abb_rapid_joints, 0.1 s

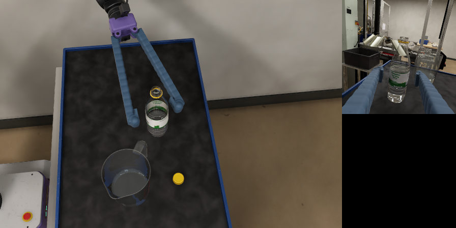R joints -25 73 80 -74 81 -27, 851 -44 1048, 25 -93 -26, -96 -26 1, 106. Torso joints 380. Camera 820 -535 1897, 8 49 -87, 99 -12 2
MoveAbsJ [-25.3,73.1,80.2,-74.3,81.0,-27.1], vmax, fine, tool0;
g_MoveTo 105.5;
Set_torso [380.0];

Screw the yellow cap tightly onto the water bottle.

MoveAbsJ [-24.8,70.2,82.6,-73.5,78.5,-27.4], vmax, fine, tool0;
g_MoveTo 108.5;
